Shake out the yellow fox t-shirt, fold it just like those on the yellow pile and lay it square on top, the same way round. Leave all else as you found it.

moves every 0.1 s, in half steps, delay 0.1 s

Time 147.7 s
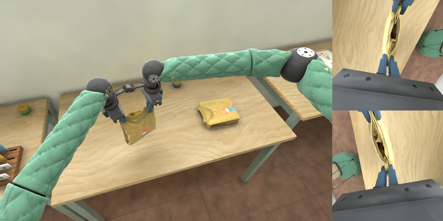C550 R480668393488599497456497590007e614603387 L453670378520597514546504411007e414625248

R573486544495478497500 L585480529496476499500e527502567
R568490541495478497500 L584490527497478496500e526508559
R565494543498478498500 L578496525498478498500e526508555
R562494542498478498500 L578498523498478498500e528508557
R564496542500478500500 L578496523500478500500
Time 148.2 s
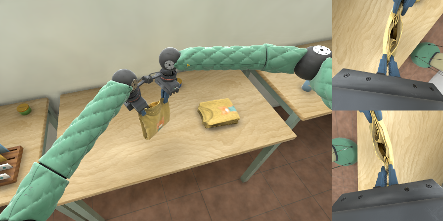C550 R497666405491599492439501579007e628603390 L474668385519597515563500422007e419624260

R564496540500478500500 L578496523500480500500
R564498538500480500500 L580496523500480500500
R553498529500484500500 L563498517500484500500
R535498519500488500500 L546498512502488500500
R517498508 L521496505
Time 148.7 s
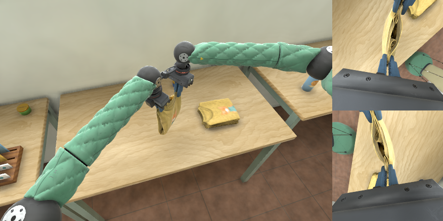C550 R512666414492599490426501567007e640604391 L492668391516597517575499434007e425625271

L508496501
hold
hold
R502496500
hold
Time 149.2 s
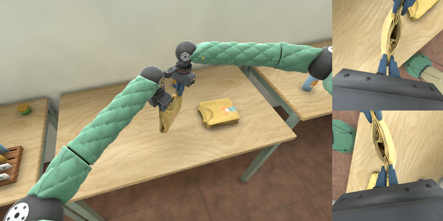C550 R513666415493599490425501566007e642604391 L494668391516597518576500435007e426625272

hold
L501496496
hold
hold
hold
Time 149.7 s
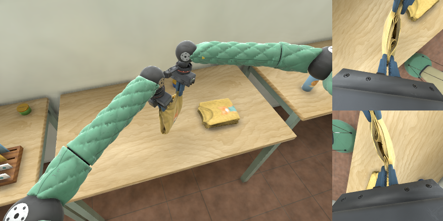C550 R513666415493599490425501566007e642604391 L494668391516597518576500435007e425625272

hold
hold
hold
hold
hold
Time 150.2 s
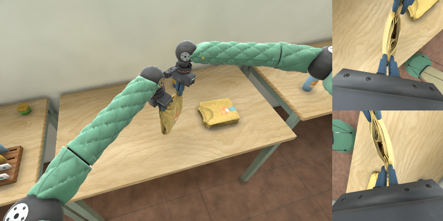C550 R513666415493599490425501566007e642604391 L494668391516597518576500435007e425625272

hold
hold
hold
hold
hold
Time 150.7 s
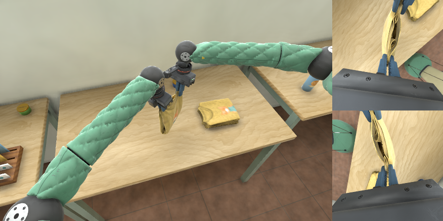C550 R513666415493599490425501566007e642604391 L494668391516597518576500435007e425625272

hold
R513496506500496500500 L519498503500494500500e513500522
R526496515500490500500 L536498509500490500500
R542498524500484500500 L557498514500486500500
R553500531500480500500e516508502 L569498519500482500500
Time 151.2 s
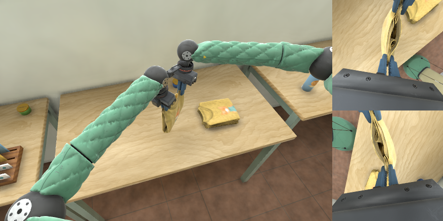C550 R516666417493599490422501563007e643604391 L498668392515597519579500439007e427624274

R557500532500480500500e518506499 L576500522500480500500
R559498532500480500500 L576498524500478500500
R556500528500480500500 L571502520500480500500
R554494529500480500500 L572494522500480500500
R553496529500480500500 L570496521500480500500
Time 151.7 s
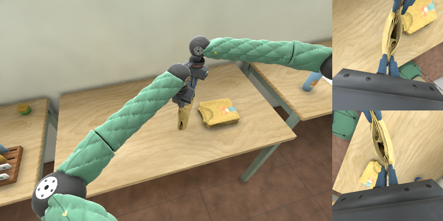C550 R531666425495599489412501548007e653604391 L517669398512597521589499453007e435625286

R553498529500478500500 L573498520500478500500
R552498527502480500500 L570498521502478500500
R550500525502480500500 L570496521502480500500
R550502525500480498500 L571496518500480500500e554500555
R548502526500478498500e506508499 L573498518500480500500e537498537
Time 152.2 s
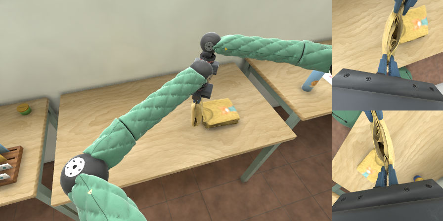C550 R545667433497599488405501531007e662605391 L536669404508597523596499471007e447626298

R550500525500478500500e508504499 L572500522500480500500e560504552
R548494526500480500500 L572498524500480500500
R550496523500480500500 L576498522500480500500
R551500521500480500500 L570502521502478500500
R551496521502480500500 L567502519502480500500
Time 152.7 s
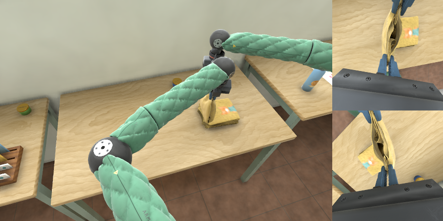C550 R558668440499599487401501513007e670605390 L555670410503597524599499488007e461625310

R551498521502482498500 L570502521502482500500
R554498523500484498500 L568502521500484500500e571502543
R554500523500484498500 L570502523500484498500
R554502523500484498500 L572502524502484498500
R556502523502486498500 L572502524502486498500
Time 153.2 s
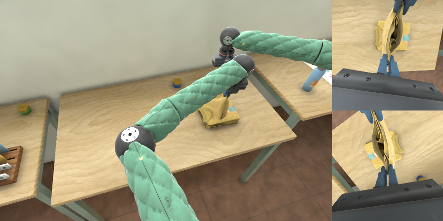C550 R572668447502599488400502498007e678606388 L574671417500597524600499504007e477625320

R553502521502486498500 L568500525500486500500
R555500521500486498500 L570500523500486500500e584502535
R555502521500486498500e508504499 L570502523502486498500e581502531
R557504520502488498500 L566504523503488495500
R560508522501490496500 L568508523501490496500
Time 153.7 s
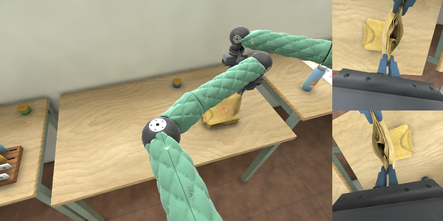C550 R587670453505599488401503485007e685606386 L593672424498597524599498516007e495625328

R561514520501492494500 L568512521501494496500
R551512517501494496500 L557512518501494496500
R534508511 L536508511
R515502504 L517500504
hold
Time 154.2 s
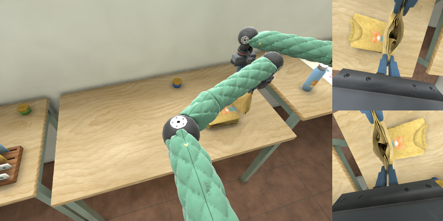C550 R600674458508599489402505480007e691606384 L607676429500597524597495522007e510628332

hold
hold
hold
L502498498
R499496496
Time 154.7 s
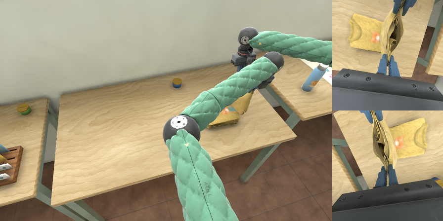C550 R600674458508599489402506480007e692607384 L607676429500597525598495521007e510628333

R497494494 L497498496
hold
hold
R499496496
hold
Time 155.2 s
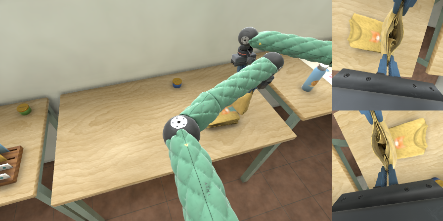C550 R600673458508599489402506480007e692606384 L606676429500597525598495521007e510628332

hold
hold
hold
hold
hold
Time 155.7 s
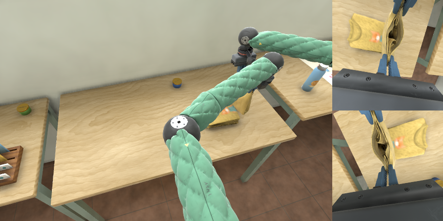C550 R600674458508599489402506480007e692607384 L607676429500597525598495521007e510628332

hold
hold
R499508492501500496500 L501508494502500498500
R498520488501502494500 L499520490501502494500
R494528489503502490500 L492528487503502490500e489532491
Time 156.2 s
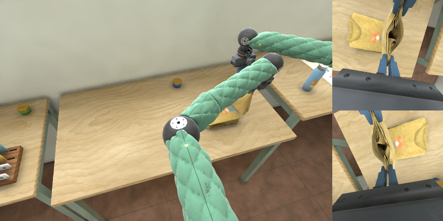C550 R600675457510599490402507481007e692607384 L607677429501597525598494521007e510629332

R491526491504502485500 L486526486504502485500e478538487
R481522491504502483500 L478522489506502483500e471540484
R477516491504502483500 L472518490503502481500
R470516490503500481500 L470518490503502481500
R471516492505500481500 L470516490505500481500
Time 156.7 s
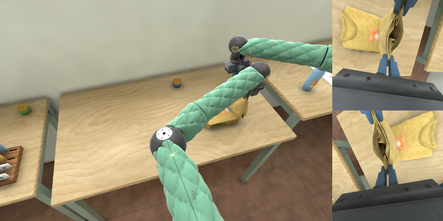C550 R596682456522597492404520483007e685608386 L602684427514595528596480519007e500637328

R466518491505500481500 L467516493505500481500
R466516491505500481500 L464516491503500481500
R462518489503500481500 L464518491503500481500
R462518489503500481500 L464518489505500481500
R464520487505500481500 L464520489505500481500
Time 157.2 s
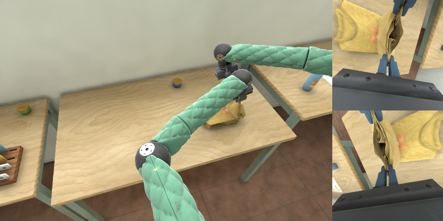C550 R587687454538593495408537484007e671608389 L593689425530590531592464518007e488648320

R464520485505498481500 L464520489503500481500e472542470
R460522485504498483500 L462524489503500481500e471540468
R462522487504500483500 L464524489504500483500
R468520490504500485500 L468522488504500485500
R477514493503500490500 L477512491503500490500
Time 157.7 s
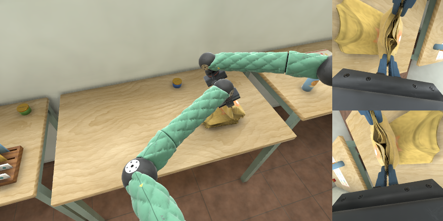C550 R577694452552586498415551485007e654611391 L584695423543584534585450517007e477658311

L487506494
R497500496
hold
hold
hold
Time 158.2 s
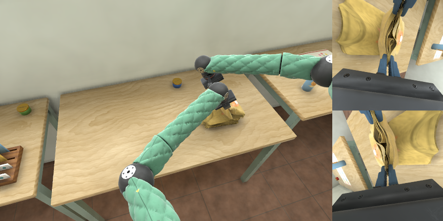C550 R575695451554584499417553485007e650612391 L582697423546582535583447516007e475661308

hold
R497496496 L497496496
R497496496 L497494496
hold
hold
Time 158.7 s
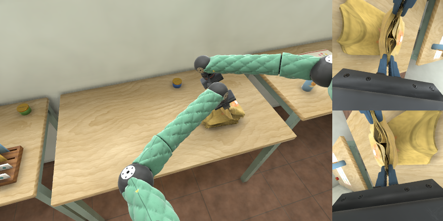C550 R574695451554584499417553485007e649612391 L581697422546582535583447516007e474661307

hold
R491502495501500496500 L491504495501500496500
R481510493503500492500 L481510495503500492500
R470518488502500488500 L471520492503500490500
R468522488504500485500 L466522489504500485500
R468526488504500485500 L466528487504500483500
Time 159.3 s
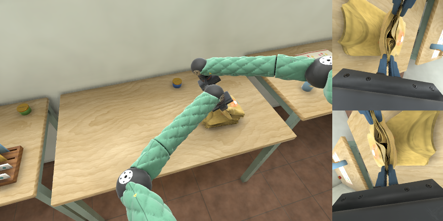C550 R571698450558581500419558486007e643614391 L578699422549579535581443516007e472665304

R468528488504500485500 L466530487504500485500
R466530487504500485500 L468528488504500485500
R468530488504500485500 L470528490504500485500
R468532488504500485500 L470532488504500485500
R470530490504500485500 L466532491504500487500e496532474
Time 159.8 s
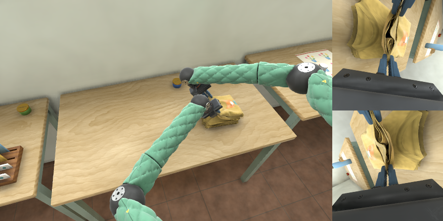C550 R562706448568573502428568488007e627620389 L570707420560571537572432514007e467675294

R472532490504498487500 L470536490504500487500
R477532491504498487500 L473534494502500488500
R483526494503500490500 L481530493503500490500
R487520494501500492500 L489518495503500492500
R495510497501500496500
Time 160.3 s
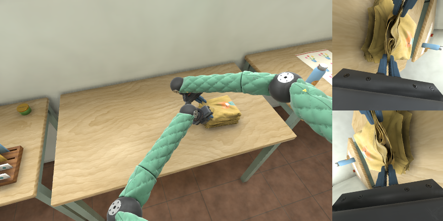C550 R555715447576565504436576490007e613628385 L562716418567563539564424512007e465682286

L500500498
hold
hold
hold
hold
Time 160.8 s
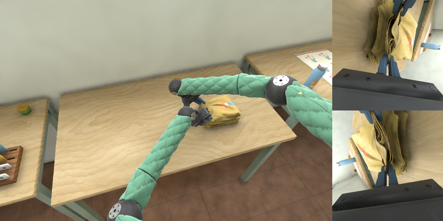C550 R554716447577563504437577490007e610629384 L562718418568562539563423511007e465684285

L502496498
L504496499
hold
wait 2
R503496495500500500508 L502496498500500500508
R504494497500500500523 L504494497500500500523
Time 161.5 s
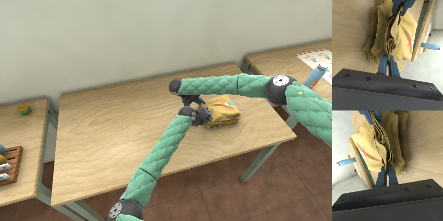C550 R554716447577563504437577490007e610629384 L562718418568562539563423511007e466684285

R504492497 L504492497
R504492497 L504492499
R504494497
R502496498 L500496498
R489496495 L487496496
